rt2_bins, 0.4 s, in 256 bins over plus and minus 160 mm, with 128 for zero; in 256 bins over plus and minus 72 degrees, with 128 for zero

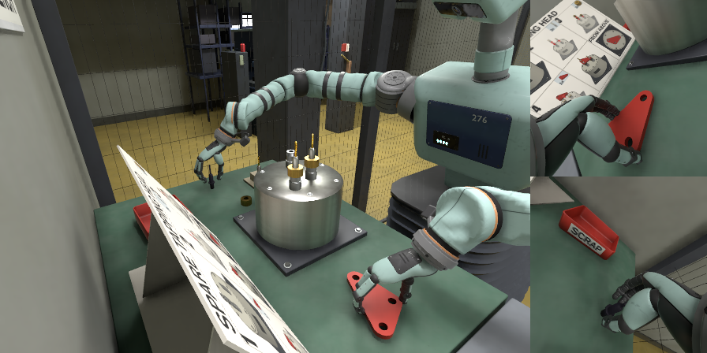R 648 -396 39, 0 0 -100, 99 -17 0, 30, tips 13 18 105, 18 61 105, 3 60 105. L 527 159 17, -1 -3 -100, -94 34 0, 64, tips 13 -3 105, 18 -79 105, 4 -79 106. Base. Camera 848 386 429, -39 -81 -44, -89 45 -3

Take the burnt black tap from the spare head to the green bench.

0 129 128 160 128 128 128 159 128 128 128 128 128 128 128 128 128 128 128 128 128 128 128 102 128 128 128 128 128 128 128 128 128 128 128 128
